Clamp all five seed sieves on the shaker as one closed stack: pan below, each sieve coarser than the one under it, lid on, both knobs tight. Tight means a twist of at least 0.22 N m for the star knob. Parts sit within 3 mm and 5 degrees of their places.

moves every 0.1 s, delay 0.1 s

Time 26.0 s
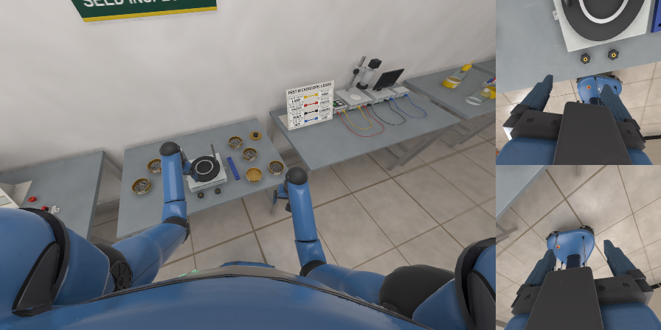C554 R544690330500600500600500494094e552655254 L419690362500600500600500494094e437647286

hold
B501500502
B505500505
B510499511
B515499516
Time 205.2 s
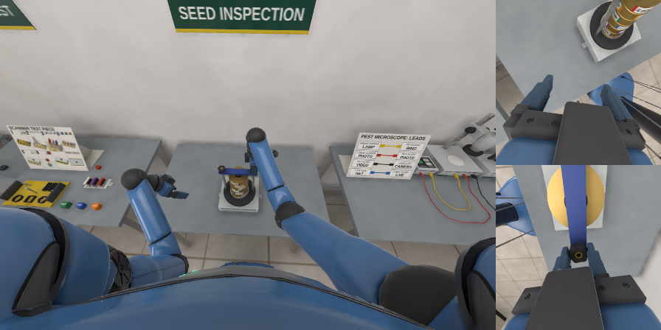C554 R507676368500600500502500600034e534636295 L420675341528591531575500434094e439655260

R499502502500545500500
R499502502500546500500
R499502502500546500500
R499502502500546500500
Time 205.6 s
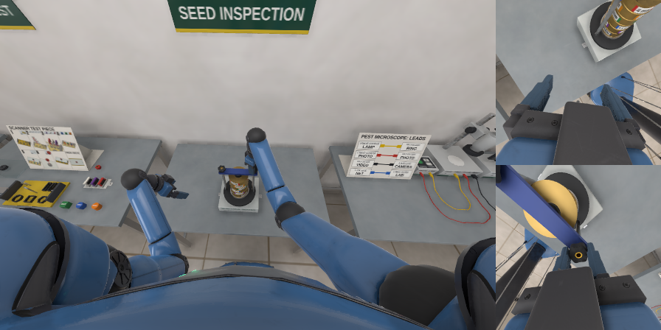C554 R507676368500600500565500576034e534636295 L420675341528591531575500434094e439655260

R500502502500546500500
R500502502500546500500
R500502502500546500500
R500502502500546500500
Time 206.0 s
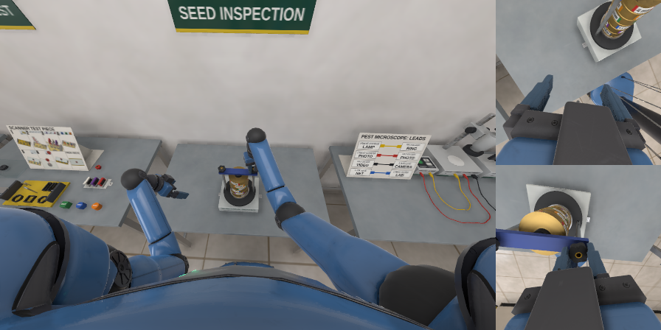C554 R507676368500600500599500516034e534636295 L420675341528591531575500434094e439655260

R500502502500546500500
R500502502500546500500
R500502502500545500500
R500502502500545500500
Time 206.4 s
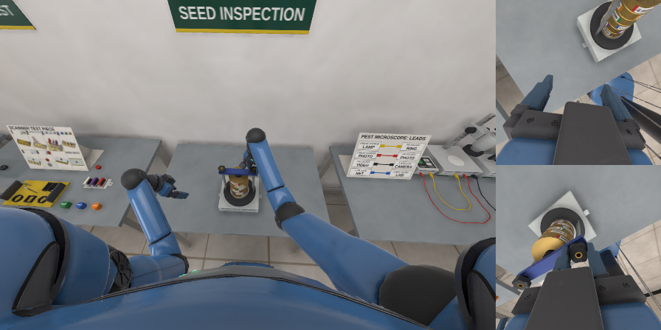C554 R507676368500600500581500441034e534636295 L420675341528591531575500434094e439655260

R500502502500546500500
R500502502500546500500
R500502502500546500500
R500502502500546500500
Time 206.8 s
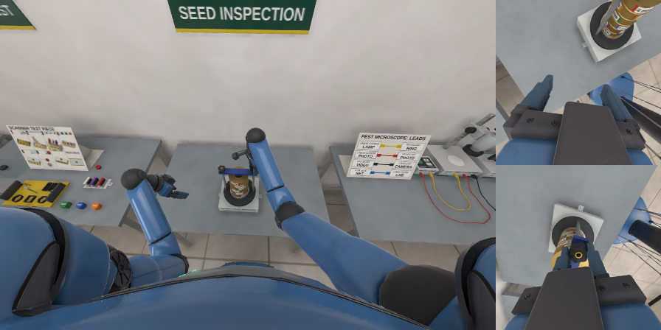C554 R507676368500600500533500406034e534636295 L420675341528591531575500434094e439655260

R500502502500546500500
R500502502500546500500
R500502502500546500500
R501502502500544500500
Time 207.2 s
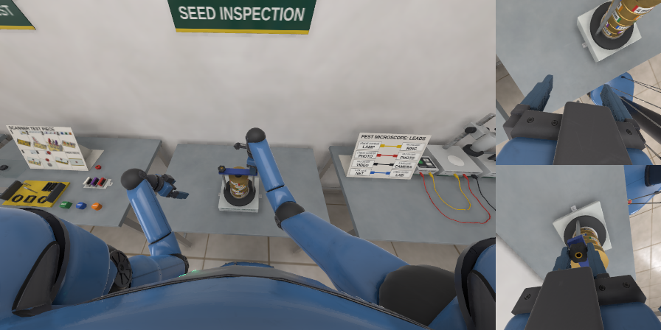C554 R507676368500600500456500410034e534636295 L420675341528591531575500434094e439655260

R501502502500536500500
R501502502500526500500
R500502502500514500500
hold
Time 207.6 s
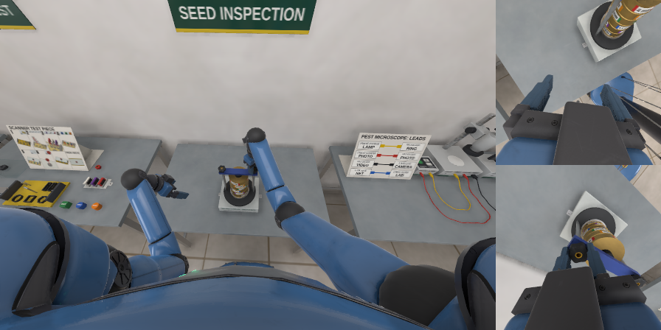C554 R507676368500600500420500440034e534636295 L420675341528591531575500434094e440655260

hold
hold
R500502502500500500520
hold
hold
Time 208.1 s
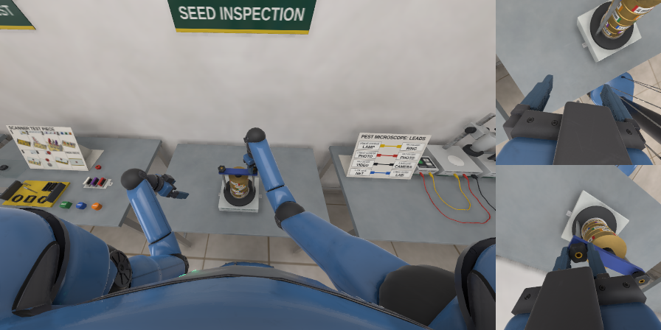C554 R507676368500600500419500441034e534636295 L420675341528591531575500434094e439655260

hold
hold
hold
R500499499500498500500
